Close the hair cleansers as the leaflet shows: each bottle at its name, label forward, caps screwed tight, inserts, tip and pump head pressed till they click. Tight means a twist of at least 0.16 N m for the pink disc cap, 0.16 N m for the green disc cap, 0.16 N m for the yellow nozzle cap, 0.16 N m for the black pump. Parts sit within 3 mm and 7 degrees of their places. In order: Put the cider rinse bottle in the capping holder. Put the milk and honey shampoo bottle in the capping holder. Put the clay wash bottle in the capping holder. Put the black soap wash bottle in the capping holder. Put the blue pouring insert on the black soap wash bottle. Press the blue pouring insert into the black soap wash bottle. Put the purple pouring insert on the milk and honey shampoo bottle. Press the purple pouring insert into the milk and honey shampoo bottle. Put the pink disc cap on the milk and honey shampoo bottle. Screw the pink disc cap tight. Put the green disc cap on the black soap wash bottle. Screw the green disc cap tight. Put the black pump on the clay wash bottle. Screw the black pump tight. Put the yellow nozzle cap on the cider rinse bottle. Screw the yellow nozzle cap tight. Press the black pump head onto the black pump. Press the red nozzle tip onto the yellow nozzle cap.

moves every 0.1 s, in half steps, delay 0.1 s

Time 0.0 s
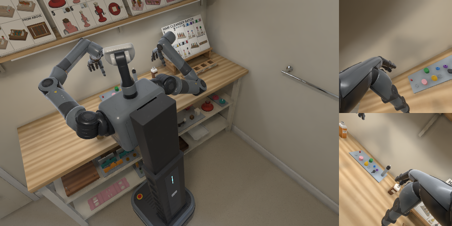C544 R470684572500600499429500570096t517487622i529606624m506607625r482607621e534697510 L371679544499600500570501429096t517513622i529394623m506393625r482393621e351637445

hold
B499500498
B498500492
B496500482
B493500472
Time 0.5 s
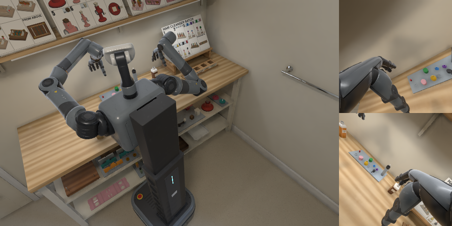C544 R472684571500600499430501571096t517487622i529606623m506607625r482607621e535697509 L373679545499600500569501428096t517513622i529394623m506393625r482393621e352637445

R506500500 L506498500 B491500464
B489500456
B488501449
R503500497 L501500499 B486501443
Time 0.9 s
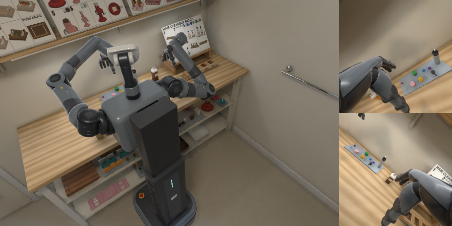C544 R493684565500600499439501579096t517487622i529606623m506607625r482607621e546697498 L391679551499600500561501421096t517513622i529394623m506393625r482393621e357637453

B484501438
L501500499 B482501432
B481501426
L504498499 B481502422
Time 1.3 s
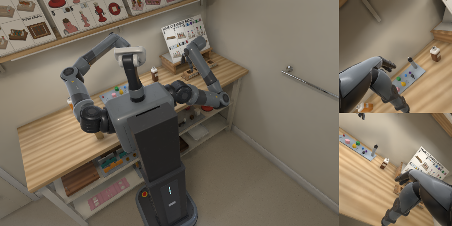C544 R524684551500600499455501589096t517487622i529606623m506607625r482607621e563697476 L422679556499600500545501411096t517513622i529394623m506393625r482393621e370637466

B480502418
R501498499 B479502418
B478502418
B479502418
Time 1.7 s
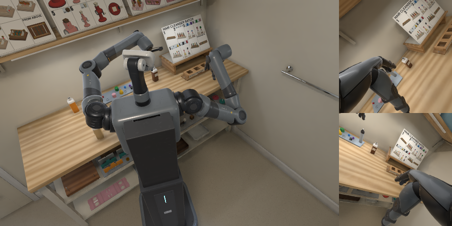C544 R560684524500600499478501597096t517487622i529606623m506607625r482607621e579697442 L462679554499600501522501402096t517513622i529394623m506393625r482393621e389637480

B479502417
B480502419
B480502422
B481502427
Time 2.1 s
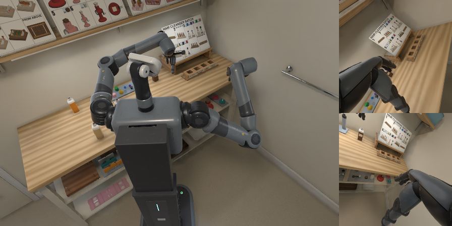C544 R588684489500600500502500600096t517487622i529606623m506607625r482607621e586697404 L500679542499600501497501400096t517513622i529394623m506393625r482393621e411637488

B482502431
B484501436
R496500501 L496500501 B485501442
R497500503 B487501449
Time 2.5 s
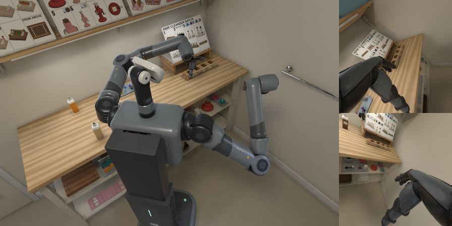C544 R604684455499600500523500597096t517487622i529606623m506607625r482607621e585697372 L529678525499600501477501403096t517513622i529394623m506393625r482393621e432637490

B488501454
B490501462
R499500501 L499500501 B493501471
R499500504 L497500503 B495501479
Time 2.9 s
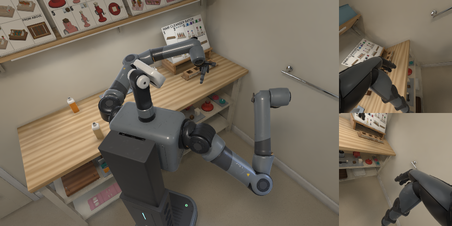C544 R610684432499600500535500594096t517487622i529606623m506607625r482607621e580697351 L545679511499600501464501407096t517513622i529394623m506393625r482393621e445637489

B497501487
R497500506 L497502506
L497500503
hold
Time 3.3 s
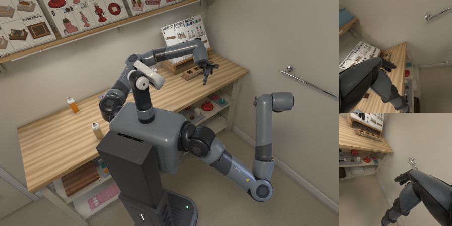C544 R611684427499600500538500593096t517487622i529606623m506607625r482607621e578697345 L548679508499600501461501408096t517513622i529394623m506393625r482393621e448637489

hold
hold
B500500500
Lr500504501
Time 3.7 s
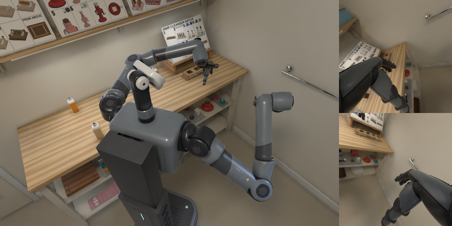C544 R611684427500600500538500593096t517487622i529606623m506607625r482607621e578697345 L548679508500600501461501408096t517513622i529394623m506393625r482393621e448637489

Lr502523500
Lr505557482
Lr504559456
Lr502539451
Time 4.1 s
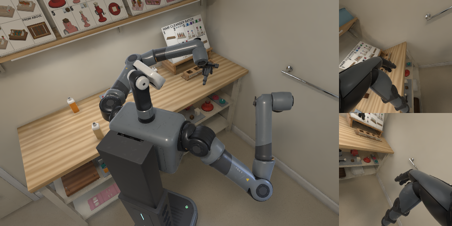C544 R611684428500600500538500593096t517487622i529606623m506607625r482607621e578697345 L548679508500600501461501408096t517513622i529394623m506393625r486437613e448637489

hold
hold
Lr500500494
R499506504499498501500 L490502501500498500500t500496501i500503501m500504500r500499495
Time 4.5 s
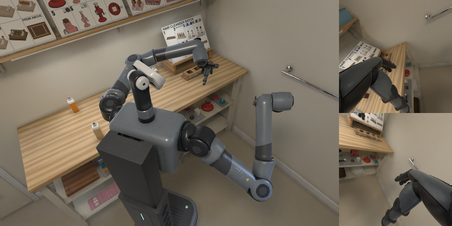C544 R611684428500600500538500593096t517487622i529606623m506607625r482607621e578697345 L548679508500600501461501408096t517513622i529394623m506393625r487461571e448637489

R496526518494494500500 L466504503500490500500t500491502i499509501m500509500
R493550532489488500500 L435508505501480501500t500489501i499511501m500512500
R487574544484484501500 L408510509501472501500t500488501i499512500m500512500
R483590545483482503500 L394512512501468501500t500489500i499510500m500511500
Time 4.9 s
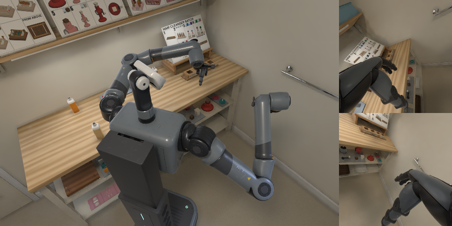C544 R610692432499600494532506595096t517487622i529606623m506607625r482607621e579696345 L539680509499600502471502404082t517503624i528405625m506403625r487460566e443636490

R483600539483482503500 L388514512501466501500t500493501i500503500m500504500
R484604532484482501500 L390514510501466501500t500500499
R486604523484484501500 L391514509503466503500t500498500i500501500m500501500
R484604515484486501500 L390516510501466504500t500486499i499508500m500508499r500500498
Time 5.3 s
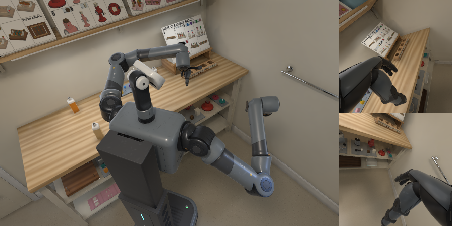C544 R606713440499598480519520596096t517487622i529606623m506607625r482607621e580696346 L515683512499600504495503400069t517496624i528410625m506410625r487460566e426635492

R483604508484488501500 L390516510500466503500t500498500i500502500m500503500r500500501
R483604503484488501500 L390514510501464501500i500501500r500500501
R484604496486488503500 L391514509501464501500i500498500
R485604487486488503500 L390514508501466501500
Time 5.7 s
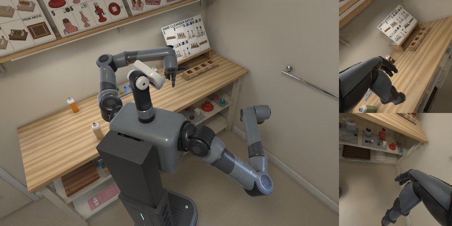C544 R603736440500595468509532594096t517487622i529606623m506607625r482607621e580697348 L491686514497600504521505402062t517492624i527414625m506414624r487460567e410635491

R485602481487490501500 L391514509501466501500
R485604479487490501500 L390514510503466503500
R485604473487492501500 L388516509503466503500
R485600470486492500500 L391514509503466500500
